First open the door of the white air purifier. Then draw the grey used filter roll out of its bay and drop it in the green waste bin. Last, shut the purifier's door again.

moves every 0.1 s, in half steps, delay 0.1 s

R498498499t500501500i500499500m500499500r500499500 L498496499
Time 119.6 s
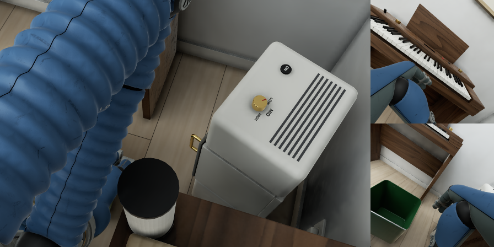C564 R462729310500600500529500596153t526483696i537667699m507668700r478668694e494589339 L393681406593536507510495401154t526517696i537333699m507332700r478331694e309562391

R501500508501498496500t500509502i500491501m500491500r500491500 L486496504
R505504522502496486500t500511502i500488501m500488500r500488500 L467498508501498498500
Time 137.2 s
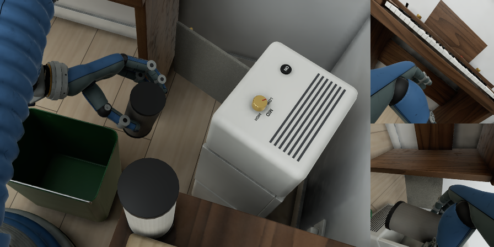C564 R483741375575553461547499588082t526521698i537629700m507628699r478627693e452602351 L373708412594533509511495401154t526517696i537333698m507332700r478331694e295589391

R364474452504502511500
R366474454504502511500
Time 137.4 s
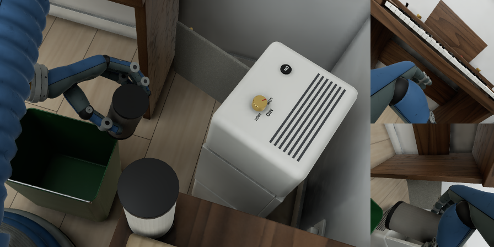C564 R472739372574556462546499589082t526521698i537629700m507628699r478627693e451600351 L373708412594533509511495401154t526517696i537333698m507332700r478331694e295589391

R365478455504500511500
R363478454504500511500
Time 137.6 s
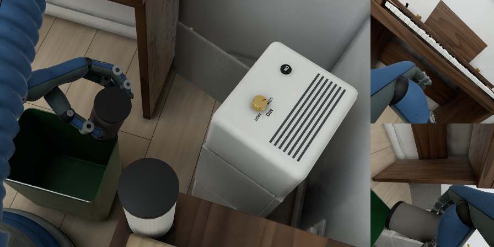C564 R461737369572559463546499589082t526521698i537629700m507628699r478627693e449600351 L373708412594533509511495401154t526517696i537333698m507332700r478331694e295588391

R363482454504498511500e462520502
R367490455504500511500e475542502
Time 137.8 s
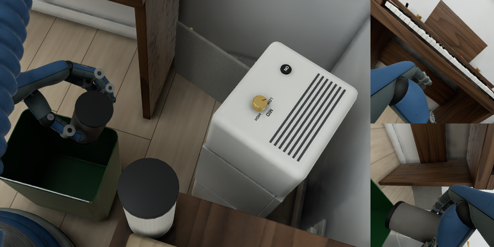C564 R450735365571562465545499589082t526521698i537629700m507628699r478627693e444599351 L373708412594533509511495401154t526517696i537333698m507332700r478331694e295589391

R388520459502500510500
R415554470501500508500
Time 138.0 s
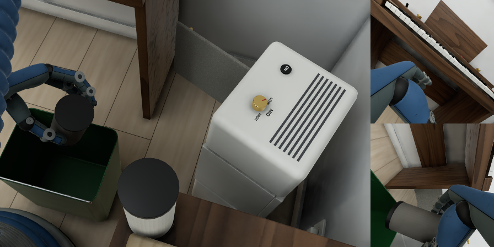C564 R439734362569564466545499589082t526521698i537629700m507628699r478627693e441601351 L373708412594533509511495401154t526517696i537333698m507332700r478331694e295588391

R449586480e466594497
R474606488e492620493
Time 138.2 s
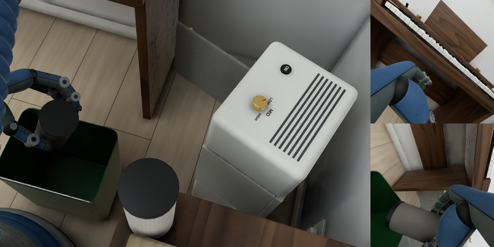C564 R431737359568566467545499589082t526521698i537629700m507628699r478627693e438606351 L373708412594533509511495401154t526517696i537333698m507332700r478331694e295589391

R491614495e506626490
R498616496
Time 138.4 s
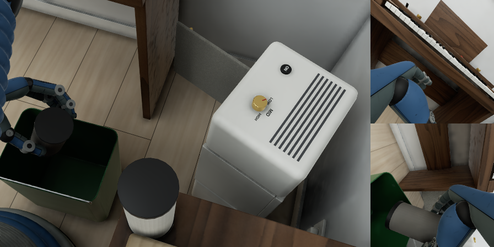C564 R428745358567566466545500589082t526521698i537629700m507628699r478627693e435614351 L373708412594533509511495401154t526517696i537333698m507332700r478331694e295588391

R503602497
R503584497
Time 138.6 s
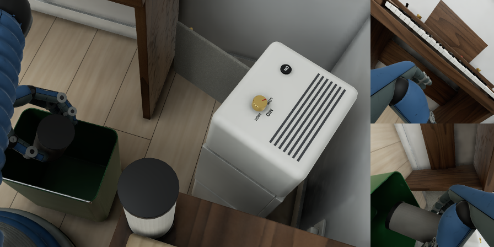C564 R427754358567565465545501589082t526521698i537629700m507628699r478627693e436624350 L373708412594533509511495401154t526517696i537333698m507332700r478331694e295588391

R501552498505498504500
hold
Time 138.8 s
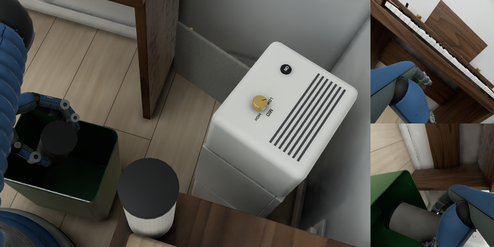C564 R427762358567565465545501589082t526521698i537629700m507628699r478627693e435631349 L373708412594533509511495401154t526517696i537333698m507332700r478331694e295588391

hold
hold
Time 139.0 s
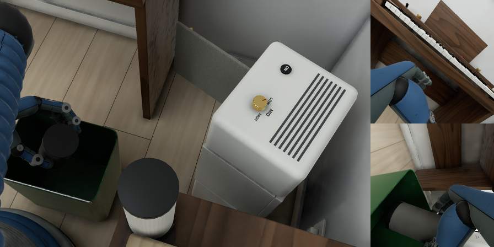C564 R427765358567566466545500589082t526521698i537629700m507628699r478627693e434634348 L373708412594533509511495401154t526517696i537333698m507332700r478331694e295588391

R501498498
hold
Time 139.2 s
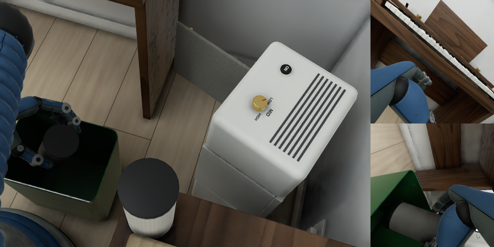C564 R427766358567566467545500589082t526521698i537629700m507628699r478627693e434633348 L373708412594533509511495401154t526517696i537333698m507332700r478331694e295588391

hold
Rt500522497i499485498m500495499r500497500
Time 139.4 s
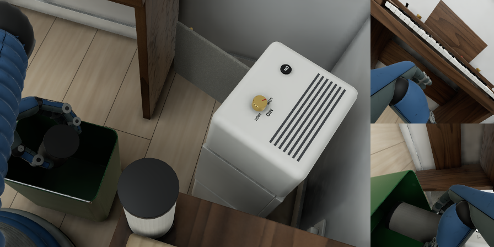C564 R427766358567567467545500589082t526521698i537629700m507628699r478627693e434633348 L373708412594533509511495401154t526517696i537333698m507332700r478331694e295588391

Rt500507500i500495500m500498500r500499500
R500494500t500499500i500501500m500501500r500501500
Rt500498500i500502500m500502500r500503500
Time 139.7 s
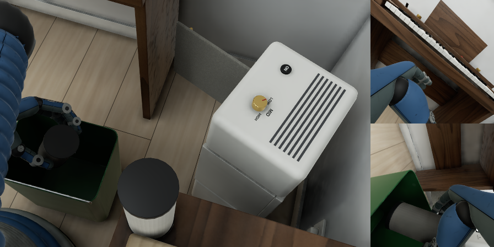C564 R427766358567567467545500589083t526519698i537629700m507628699r478627693e435633348 L373708412594533509511495401154t526517696i537333698m507332700r478331694e295588391

Rt500498500i500504500m500504500r500504500
Rt500497500i500504500m500505500r500505500
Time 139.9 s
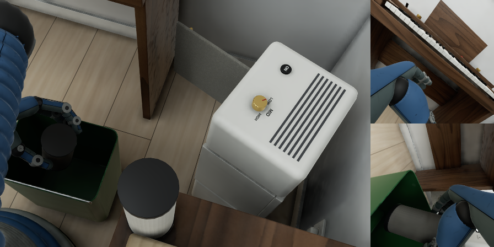C564 R427766358567567467545500589086t527518698i537631700m507630699r478629693e435633348 L373708412594533509511495401154t526517696i537333698m507332700r478331694e295588391

R500498497t500489500i500512500m500512500r500513500
Rt500486500i500513500m500513500r500515500
